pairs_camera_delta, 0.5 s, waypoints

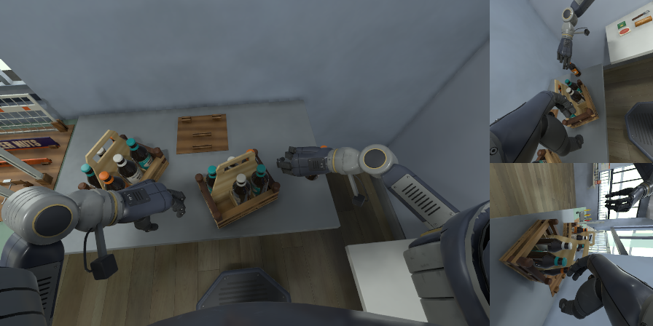R 142 -8 703, -21 -23 95, -96 24 -15, 44, tips 15 17 125, 24 76 126, 6 76 126, -10 40 66, -22 39 60. L -176 123 532, 0 50 87, -79 53 -31, 42, tips 15 -18 124, 24 -75 125, 6 -75 125, -10 -41 66, -21 -40 60. Base. Head -6 60. Camera 855, 0 -50 -87

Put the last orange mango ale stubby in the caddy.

R: position x=+124 y=-52 z=+64 rotation rx=+0.0 ry=+5.2 rz=+9.2 grip=+1 thumb thumb_x=-1 thumb_y=+0 thumb_z=+0 index index_x=+0 index_y=+0 index_z=+0 middle middle_x=+1 middle_y=+1 middle_z=+0 ring ring_x=+0 ring_y=+0 ring_z=+0 little little_x=+0 little_y=+0 little_z=+0 | L: position x=+0 y=+0 z=+0 grip=+1 thumb thumb_x=+0 thumb_y=+0 thumb_z=+0 index index_x=+0 index_y=+0 index_z=+0 middle middle_x=+0 middle_y=+0 middle_z=+0 ring ring_x=+0 ring_y=+0 ring_z=-1 little little_x=+0 little_y=+0 little_z=+0 | base forward=+0 left=+0 turn_left=+0.0 | head pan=-0.1 tilt=+0.0
